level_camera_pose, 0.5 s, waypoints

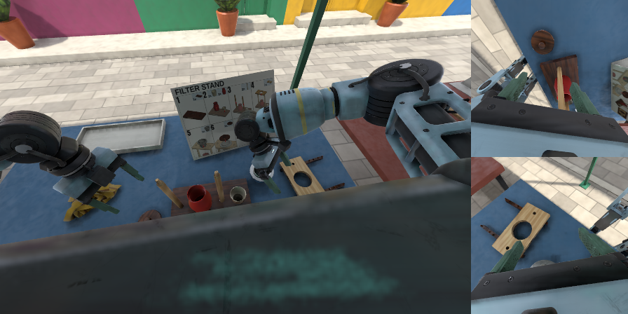R 155 465 242, 57 73 -37, -47 -8 -88, 110. L -288 396 156, 25 96 -9, 35 -1 94, 85. Base. Camera 597, 0 83 56, 100 0 0
R539616311557573463453492412110 L428599289525596491535499594085 B500500500

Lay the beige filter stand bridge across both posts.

R547620314558582502510496401110
